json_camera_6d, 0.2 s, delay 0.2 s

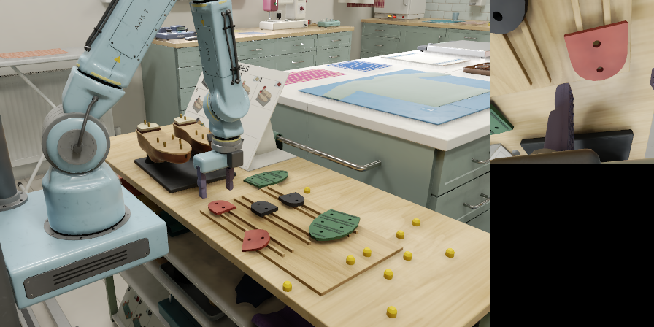R -41 50 1047, 0 93 37, -80 22 -56, 62. Base. Camera 1258, -1 -93 -37
{"arm": {"position": [-0.041, 0.050, 1.047], "rotation": [0.601, 0.299, -0.741, -0.799, 0.224, -0.558], "gripper": 0.062}, "base": [0.000, 0.000, 0.000]}

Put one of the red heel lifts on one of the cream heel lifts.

{"arm": {"position": [-0.038, 0.060, 1.046], "rotation": [0.602, 0.297, -0.741, -0.799, 0.226, -0.558], "gripper": 0.062}, "base": [0.000, 0.000, 0.000]}
